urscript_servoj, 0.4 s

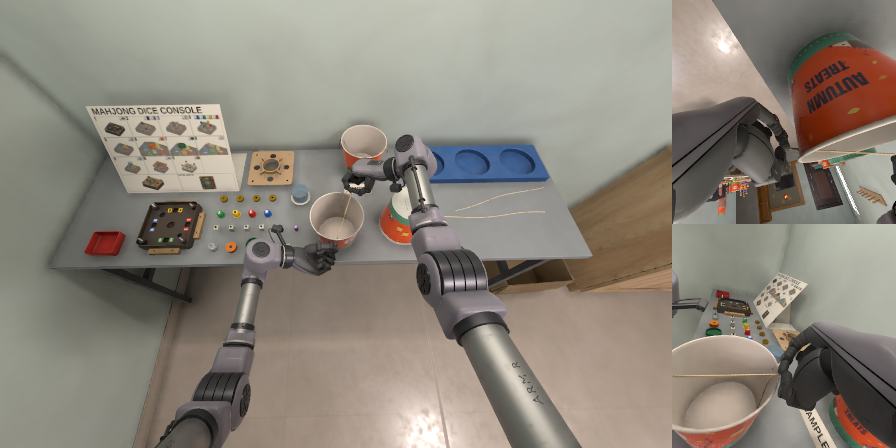R joints 58 -5 34 50 -76 -53, 677 -45 955, -15 39 -91, 55 80 25, 0, tips 13 43 109, 21 49 110, 5 45 62, -12 43 56, -28 40 50. L joints 14 0 67 -112 80 -82, 509 -8 915, 26 -94 23, 16 27 95, 0, tips 12 -44 108, 21 -48 109, 5 -45 62, -12 -43 56, -28 -40 51. Torso joints 502. Base. Head 0 62. Camera 224 0 1596, 47 0 -88, 0 -100 0
servoj([1.0129, -0.0814, 0.5992, 0.8765, -1.3291, -0.9175]) # right
rq_move(255) # right
set_thumb([0.013, 0.043, 0.109]) # right
set_index([0.021, 0.049, 0.110]) # right
set_middle([0.005, 0.045, 0.062]) # right
set_ring([-0.012, 0.043, 0.056]) # right
set_little([-0.028, 0.040, 0.050]) # right
servoj([0.2405, 0.0021, 1.1637, -1.9500, 1.3974, -1.4370]) # left
rq_move(255) # left
set_thumb([0.012, -0.044, 0.108]) # left
set_index([0.021, -0.048, 0.109]) # left
set_middle([0.005, -0.045, 0.062]) # left
set_ring([-0.012, -0.043, 0.056]) # left
set_little([-0.028, -0.040, 0.051]) # left
set_torso([0.502])
set_base([0.000, 0.000, 0.0000])
set_head([0.0015, 1.0831])

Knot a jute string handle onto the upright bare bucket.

servoj([0.9450, -0.0887, 0.7249, 0.8566, -1.3618, -0.8716]) # right
set_thumb([0.016, 0.050, 0.105]) # right
set_index([0.020, 0.042, 0.105]) # right
set_middle([0.005, 0.045, 0.063]) # right
set_ring([-0.012, 0.042, 0.056]) # right
set_little([-0.027, 0.040, 0.051]) # right
servoj([0.2090, 0.0096, 1.1917, -1.9420, 1.3991, -1.4394]) # left
set_thumb([0.017, -0.054, 0.103]) # left
set_index([0.020, -0.039, 0.103]) # left
set_middle([0.005, -0.045, 0.063]) # left
set_ring([-0.012, -0.042, 0.056]) # left
set_little([-0.027, -0.040, 0.051]) # left
set_base([0.000, 0.000, 0.0001])
